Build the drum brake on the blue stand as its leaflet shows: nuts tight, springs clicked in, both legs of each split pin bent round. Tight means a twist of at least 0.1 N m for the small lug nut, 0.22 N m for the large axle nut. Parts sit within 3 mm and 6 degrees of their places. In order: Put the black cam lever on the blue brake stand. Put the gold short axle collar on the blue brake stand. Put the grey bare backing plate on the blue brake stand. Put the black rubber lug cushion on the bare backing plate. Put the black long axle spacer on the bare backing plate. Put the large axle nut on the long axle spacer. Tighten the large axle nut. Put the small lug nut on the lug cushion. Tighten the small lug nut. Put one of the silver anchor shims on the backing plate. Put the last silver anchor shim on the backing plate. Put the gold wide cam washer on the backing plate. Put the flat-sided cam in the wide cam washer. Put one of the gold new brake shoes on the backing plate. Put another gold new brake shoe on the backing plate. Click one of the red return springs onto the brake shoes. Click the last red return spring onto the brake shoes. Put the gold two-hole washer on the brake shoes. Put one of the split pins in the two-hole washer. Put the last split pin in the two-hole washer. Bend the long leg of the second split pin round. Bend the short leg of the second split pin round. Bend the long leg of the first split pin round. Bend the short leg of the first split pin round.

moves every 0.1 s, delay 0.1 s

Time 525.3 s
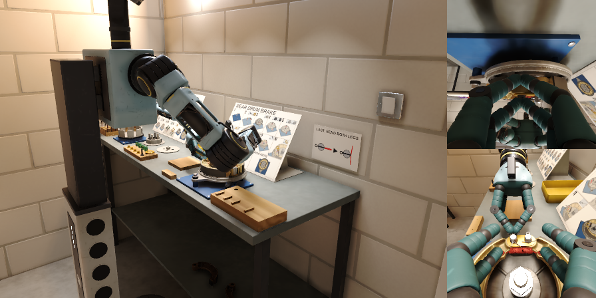C518 R490604579446542573580500559054t519465631i519535631m481535631r481465631e498572466 L476615591546564439580500560000t519505631i519493632m481494631r481506631e381553641

L494504508t500492497i500513494m500511495r500489495
L496506505t500491496i500514493m500512494r500487494
L499507501i500515492m500513493r500486493
L502505497t500490495i500516492m500514493r500485493
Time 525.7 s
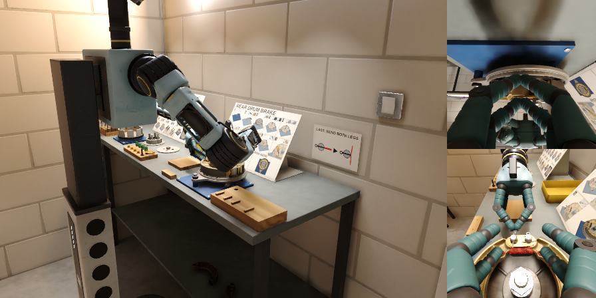C518 R490604579446542573580500560054t519465631i519535631m481535631r481465631e498572466 L475617593546564438580500560000t519504631i519493632m481494631r481505631e380554641

L503503495t500489494i500517491m500515492r500484492
L503501494i500518491m500516492
L502500495
L501500496
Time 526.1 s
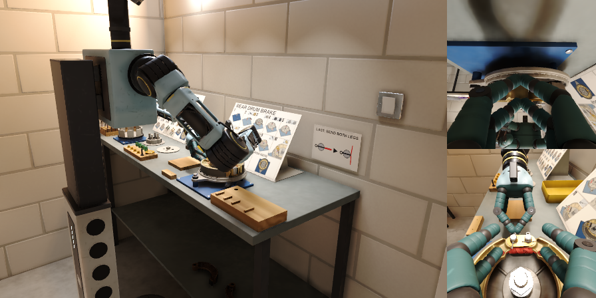C518 R490604579446542573580500560054t519465631i519535631m481535631r481465631e498572466 L476617592546564438580500560000t519504631i519494631m481494631r481505631e381555640

Lt500490496i500516492m500514493r500485493
Lt500494497i500511495m500509496r500491496
Lt500494498i500510496m500508497r500492497
Lr500492496
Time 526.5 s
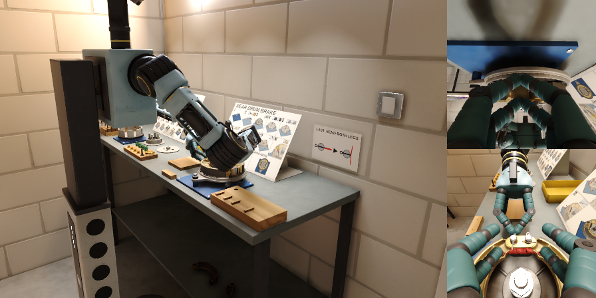C518 R490604579446542573580500560054t519465631i519535631m481535631r481465631e498572466 L476617592546564438580500560000t519505631i519493632m481494631r481505631e381555640

hold
hold
L500497499
L499495500
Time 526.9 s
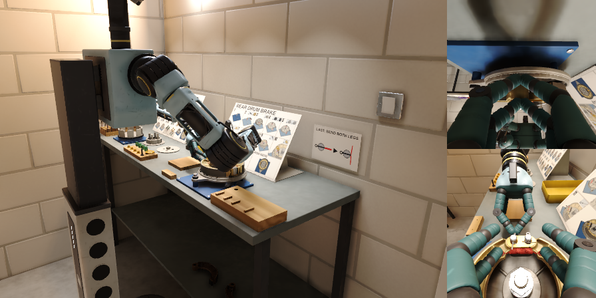C518 R490604579446542573580500560054t519465631i519535631m481535631r481465631e498572466 L476617592546564438580500560000t519505631i519493632m481494631r481505630e381555640

L500493499m500508496r500492497
L500493498
L501494497t500495498i500509496m500506497r500494498
L502496496
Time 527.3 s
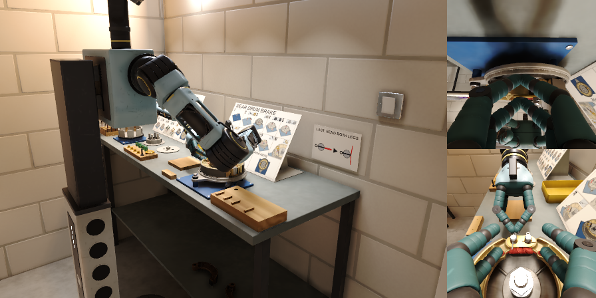C518 R490604579446542573580500560054t519465631i519535631m481535631r481465631e498572466 L476615591546564439580500560000t519505632i519493632m481494631r481505631e381554641

Lt500494497i500510496m500507497r500493497
Li500511495m500509496r500492496
Lt500493496i500512494m500511495r500490495
Lt500492496i500514493m500512494r500488494
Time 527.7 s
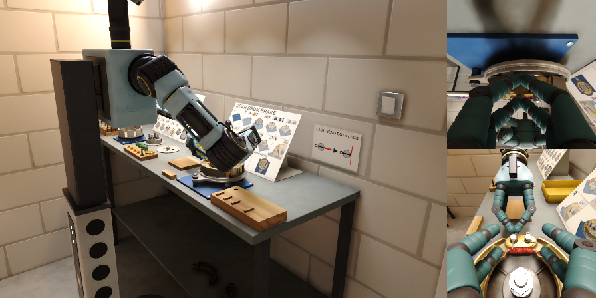C518 R490604579446542573580500560054t519465631i519535631m481535631r481465631e498572466 L477615591546564439580500560000t519505631i519493632m481493631r481505631e381554641

Lt500490495i500517492m500515493r500486493
Lt500489494i500518490m500517491r500484491
Li500518491r500484492
hold
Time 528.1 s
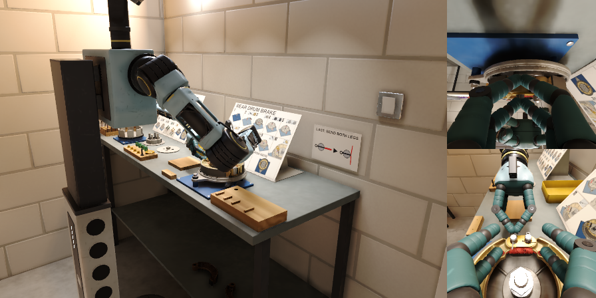C518 R490604579446542573580500560054t519465631i519535631m481535631r481465631e498572466 L477615591546564438580500560000t519504631i519494632m481494631r481504631e381554641

L500500498t500489495
hold
hold
hold
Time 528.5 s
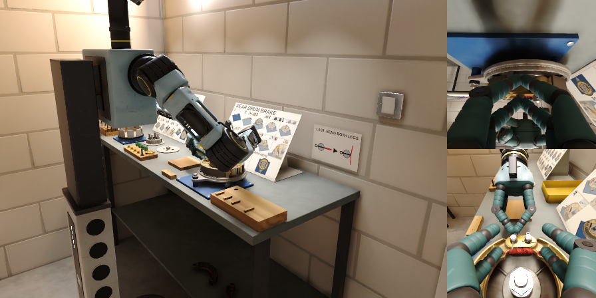C518 R490604579446542573580500560054t519465631i519535631m481535631r481465631e498572466 L477615591546564438580500560000t519504631i519494632m481494631r481504631e381554641

L499499499
L498499499
hold
L499499499
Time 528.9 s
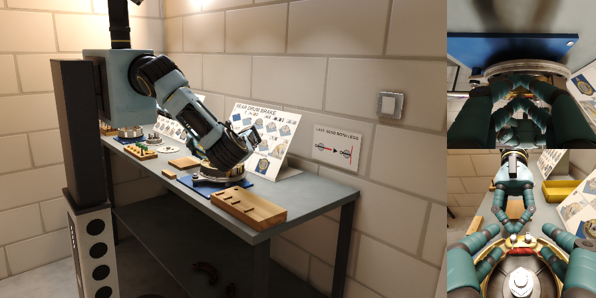C518 R490604579446542573580500560054t519465631i519535631m481535631r481465631e498572466 L477615591546564439580500560000t519504631i519494632m481494631r481504631e381554641

hold
hold
hold
L499500499
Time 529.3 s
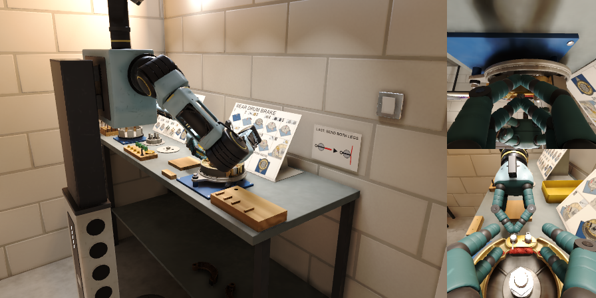C518 R490604579446542573580500560054t519465631i519535631m481535631r481465631e498572466 L477615591546564438580500560000t519504631i519494632m481494631r481504631e381554641

L499501499
L500502499
L500503499
L500504498
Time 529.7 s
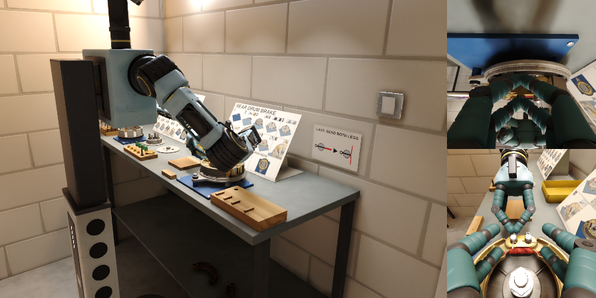C518 R490604579446542573580500560054t519465631i519535631m481535631r481465631e498572466 L477615591546564438580500560000t519504631i519494632m481494631r481504631e381554641

L500504498i500517491m500515492r500486492
Lt500494497i500510495m500509496r500492496
Li500510496r500493497
hold
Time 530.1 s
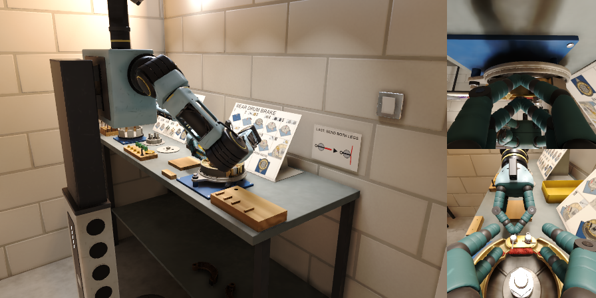C518 R489604579446542573580500560054t519465631i519535631m481535631r481465631e498572466 L477616591546564438580500560000t519505631i519493632m481496630r481503630e381554641

hold
L500502497m500507497
hold
Lr500495498
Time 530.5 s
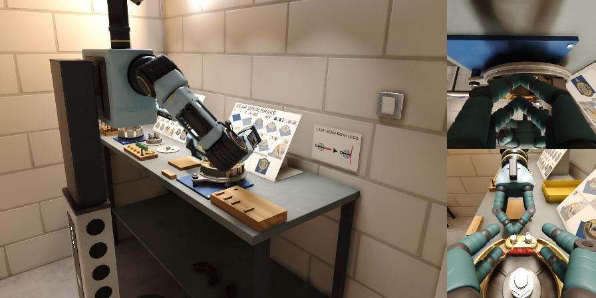C518 R490604580446542573580500560054t519465631i519535631m481535631r481465631e498572466 L477616591546564438580500560000t519505631i519493632m481494631r481502629e381554641

hold
hold
hold
L501502497
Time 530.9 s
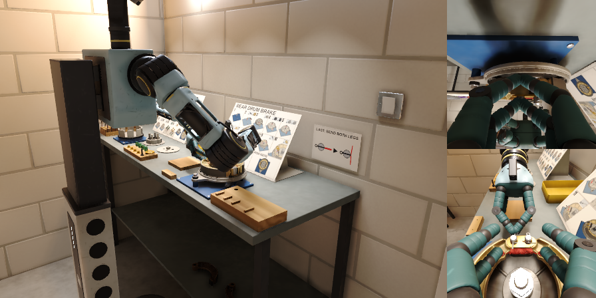C518 R489604580446542573580500560054t519465631i519535631m481535631r481465631e498572466 L477616591546564438580500560000t519505631i519493632m481495631r481502629e381554641

hold
hold
hold
hold
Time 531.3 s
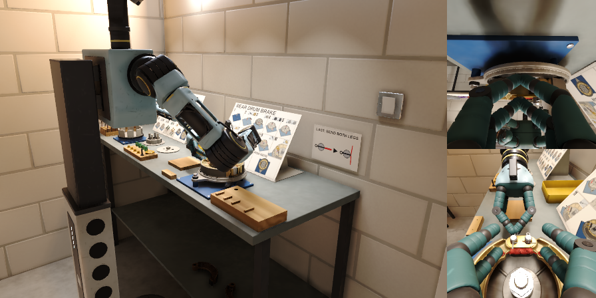C518 R489604580446542573580500560054t519465631i519535631m481535631r481465631e498572466 L477616591546564438580500560000t519505631i519493632m481494631r481502629e381554640

hold
hold
hold
hold
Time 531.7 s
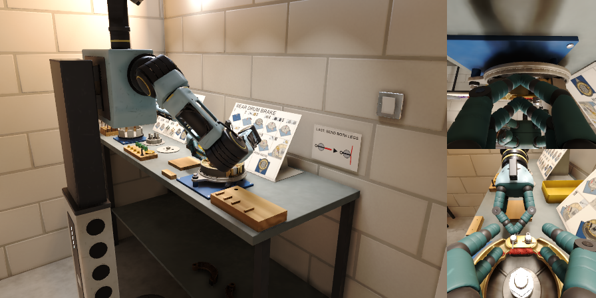C518 R489604580446542573580500560054t519465631i519535631m481535631r481465631e498572466 L477616591546564438580500560000t519505631i519493632m481494631r481502629e381554640

hold
hold
hold
hold
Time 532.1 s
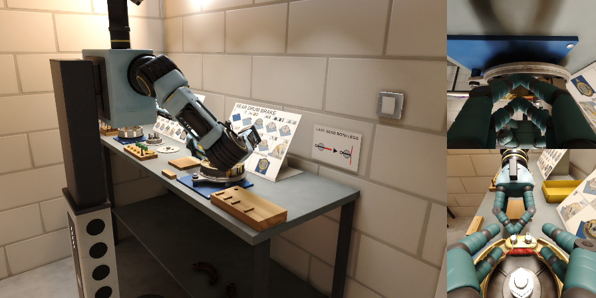C518 R489604580446542573580500560054t519465631i519535631m481535631r481465631e498572466 L477616591546564438580500560000t519505631i519493632m481494631r481502629e381554640

L500502496
hold
hold
hold
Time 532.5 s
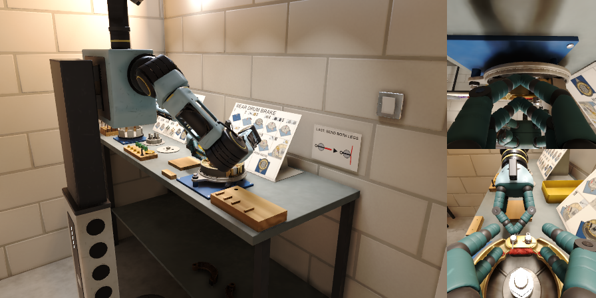C518 R489604580446542573580500560054t519465631i519535631m481535631r481465631e498572466 L477616591546564438580500560000t519505631i519493632m481495631r481502629e381554640

hold
hold
hold
hold
hold
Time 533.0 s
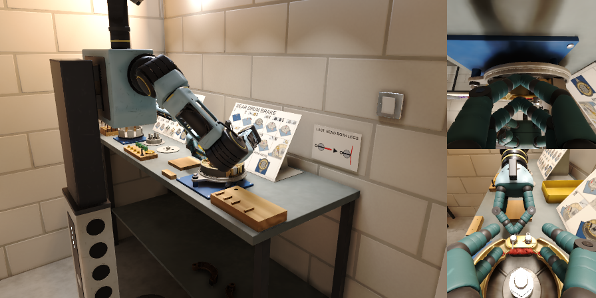C518 R489604580446542573580500560054t519465631i519535631m481535631r481465631e498572466 L477616591546564438580500560000t519505631i519493632m481495631r481502629e381554640

hold
hold
hold
hold
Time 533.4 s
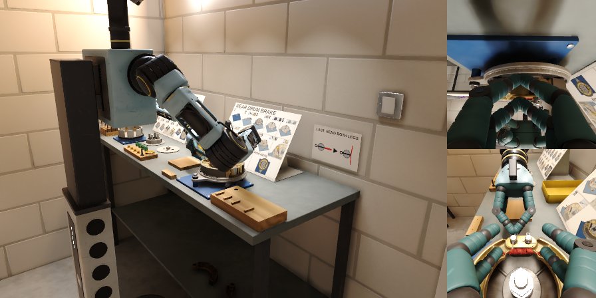C518 R489604580446542573580500560054t519465631i519535631m481535631r481465631e498572466 L477616591546564438580500560000t519505631i519493632m481495631r481502629e381554640

hold
hold
hold
hold
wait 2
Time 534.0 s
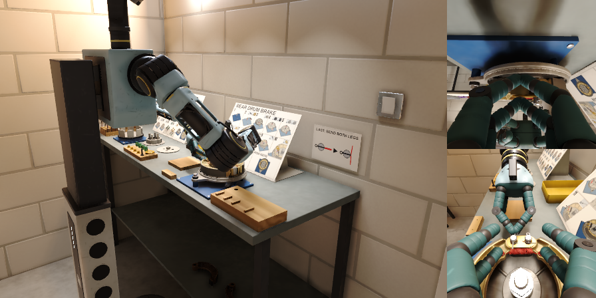C518 R489604580446542573580500560054t519465631i519535631m481535631r481465631e498572466 L477616591546564438580500560000t519505631i519493632m481495631r481502629e381554640

hold
hold
hold
hold
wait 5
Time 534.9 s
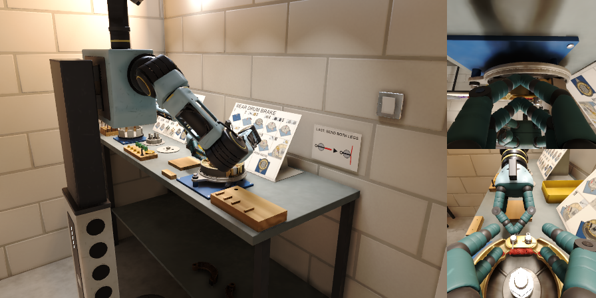C518 R489604580446542573580500560054t519465631i519535631m481535631r481465631e498572466 L477616591546564438580500560000t519505631i519493632m481495631r481502629e381554640

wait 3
R499500497500500499500
R491500494497500497500
R482501489494500495500
R475502486491500493500
R474503485491500493500
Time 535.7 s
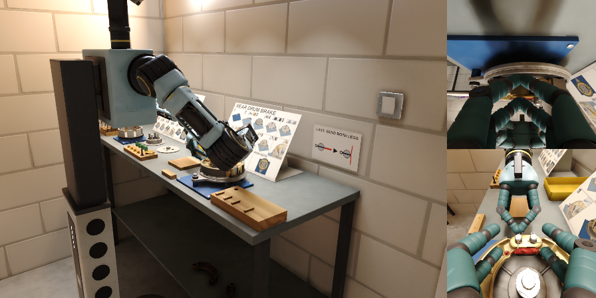C518 R485604577448548571580500559054t519465631i519535631m481535631r481465631e498570464 L477616591546564438580500560000t519505631i519493632m481495631r481502629e381554640

R478506489493500495500
R485508495495499497500 L501502497
R492507498
hold
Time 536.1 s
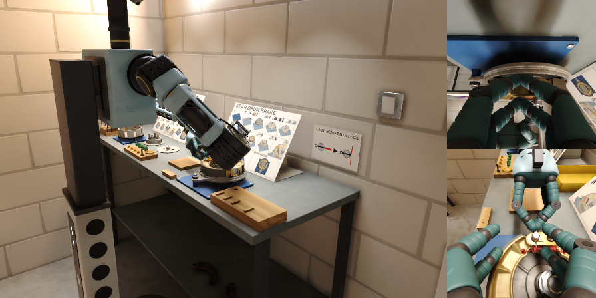C518 R479607575450555567580500560054t519465631i519535631m481535631r481465631e499569462 L477616591546564438580500560000t519505631i519493632m481495631r481502629e381554640

hold
hold
hold
hold
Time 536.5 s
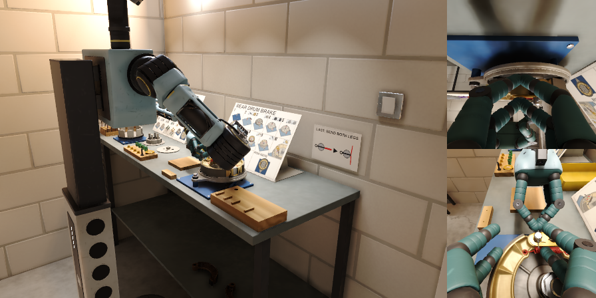C518 R479607575450556566580500560054t519465631i519535631m481535631r481465631e499569463 L477616591546564438580500560000t519505631i519493632m481495631r481502629e381554640

hold
hold
hold
hold
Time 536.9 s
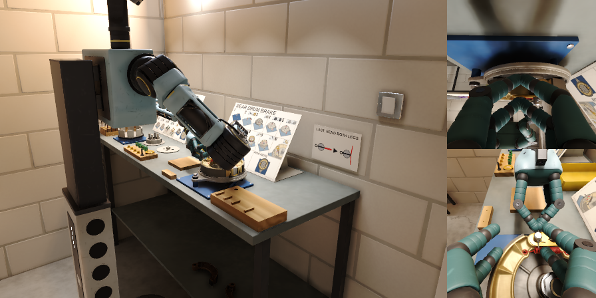C518 R479607575450555566580500560054t519465631i519535631m481535631r481465631e499569463 L477616591546564438580500560000t519505631i519493632m481495631r481502629e381554640

hold
hold
hold
hold
hold
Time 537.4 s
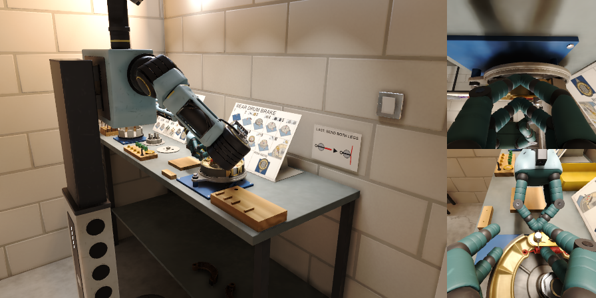C518 R479607575450555566580500560054t519465631i519535631m481535631r481465631e499569463 L477616591546564438580500560000t519505631i519493632m481495631r481502629e381554640

R499500499
R498501501
R497501502
R497501503
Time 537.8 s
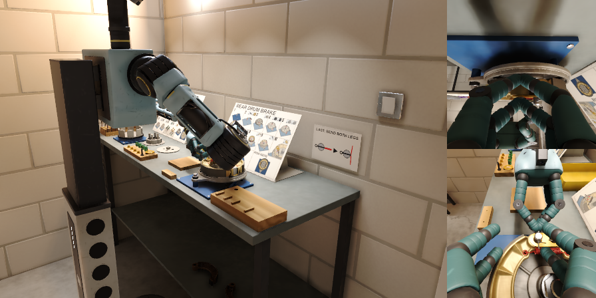C518 R479607576450556566580500560054t519465631i519535631m481535631r481465631e499569463 L477616591546564438580500560000t519505631i519493632m481495631r481502629e381554640

R497500503
R497500503
R497500503
R496500503
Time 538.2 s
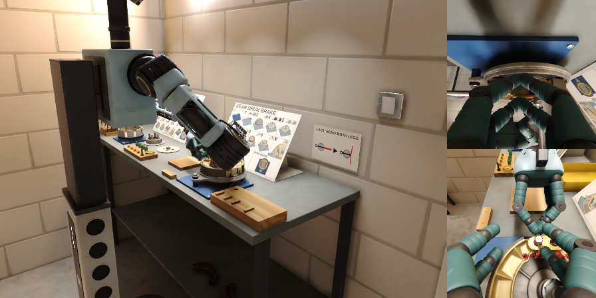C518 R478608577450556567580500560054t519465631i519535631m481534631r481465631e499570464 L477616591546564438580500560000t519505631i519493632m481494631r481502629e381554640

R496499504
R495499504m500502501
R495499505501500500500
R494499506
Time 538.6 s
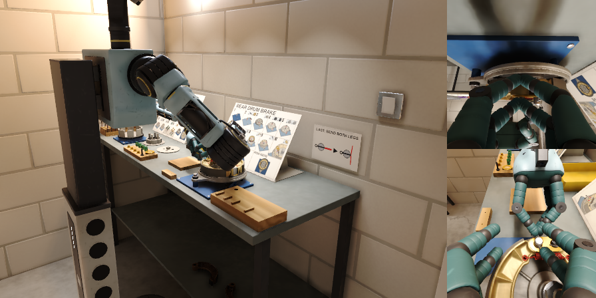C518 R477608578451556567581500559054t519465631i519535631m481534630r481465631e499570465 L477616591546564438580500560000t519505631i519493632m481494631r481502629e381554640

R494499506m500503501
R493499506
hold
hold
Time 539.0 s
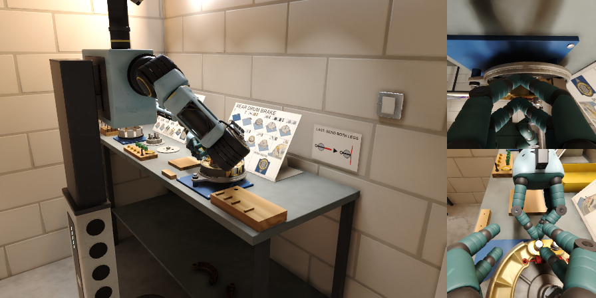C518 R477607579451556567581500559054t519465631i519535631m481535630r481465631e499571466 L477616591546564438580500560000t519505631i519493632m481494631r481502629e381554640

R496500504m500503502
hold
hold
hold
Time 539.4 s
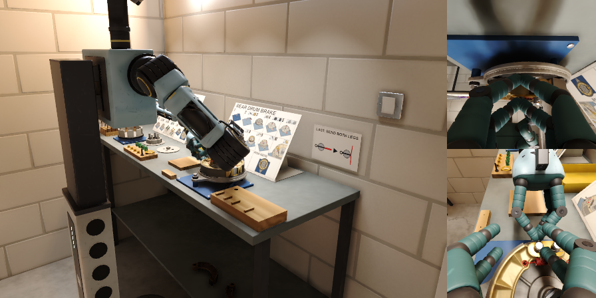C518 R476607579451556567581500559054t519465631i519535631m481535631r481465631e499571466 L477616591546564438580500560000t519505631i519493632m481494631r481502629e381554640

Rm500502501
R496500502
hold
Rm500501501
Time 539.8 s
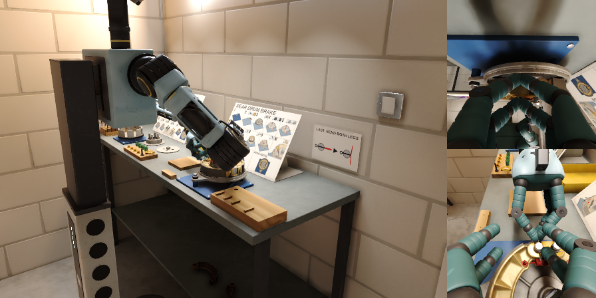C518 R476607579452556567581500559054t519465631i519535631m481536631r481465631e499571466 L477616591546564438580500560000t519505631i519493632m481493631r481502629e381554640

hold
hold
hold
R499500499m500499500
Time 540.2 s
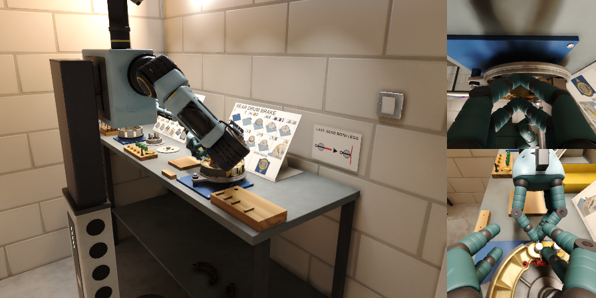C518 R476607579451556567581500559054t519465631i519535631m481537632r481465631e499571466 L477616591546564438580500560000t519505631i519493632m481493631r481502629e381554640

R501499496500498501500
R504499494500497501500
R506498491
R508497489m500498500
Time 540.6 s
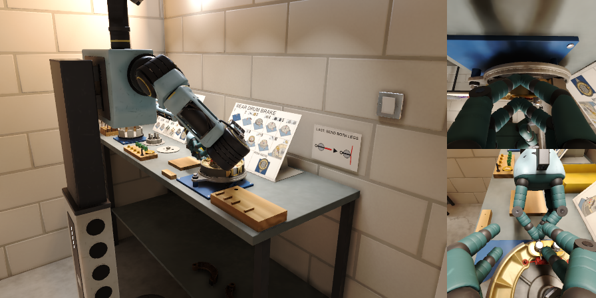C518 R477607578450556566580500560054t519465631i519535631m481536632r481465631e499570465 L477616591546563438580500560000t519505631i519493632m481494631r481502629e381554640

R508496487m500499500
R506496490
hold
R502499497
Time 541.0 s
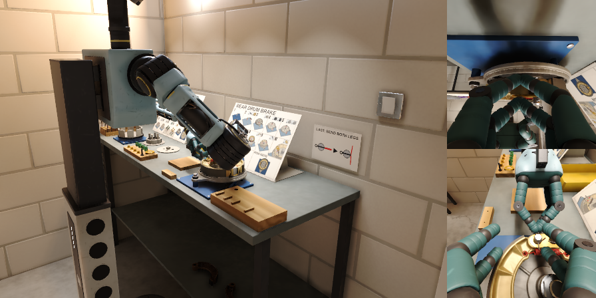C518 R479606575449555566579500561054t519465631i519535631m481535632r481465631e499569463 L477616591546564438580500560000t519505631i519493632m481494631r481502629e381554640

hold
Li500511495
Lt500493497i500512495m500509496r500494498
Li500512494m500510495
Lt500492497i500513494r500493497
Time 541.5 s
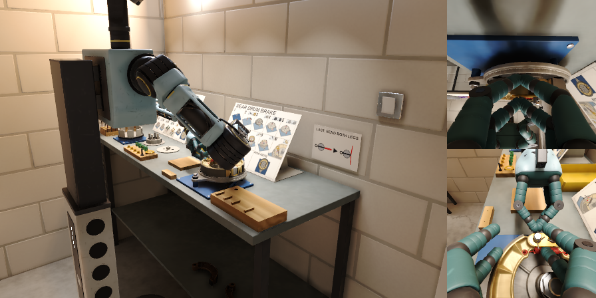C518 R479606575449555566579500561054t519465631i519535631m481535632r481465631e499569463 L477616591546564438580500560000t519505631i519493632m481494631r481502629e381554640

Lm500511495
Lt500493497i500510495m500508496r500495498
hold
hold
